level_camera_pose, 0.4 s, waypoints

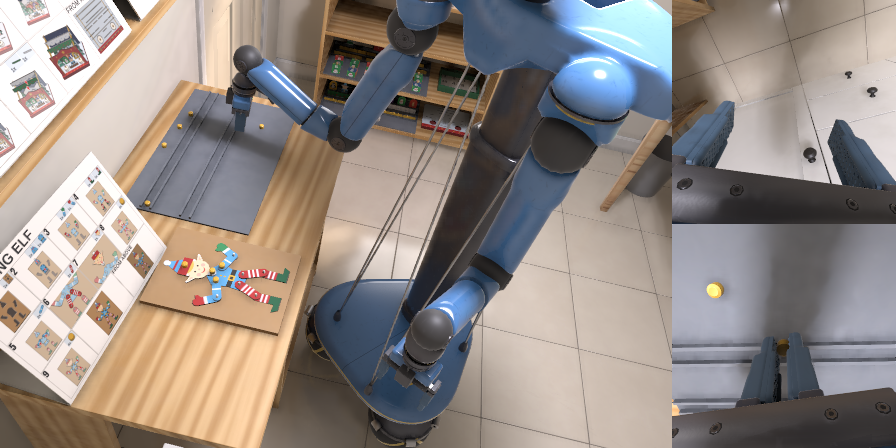R -138 1064 1326, -8 100 3, -3 3 -100, 13. L 291 1093 549, -2 100 -2, 77 0 -63, 94. Base. Camera 1120, 10 74 67, 99 -13 0
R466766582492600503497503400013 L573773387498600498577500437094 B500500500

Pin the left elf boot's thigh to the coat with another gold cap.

R469764543485599502496502400000
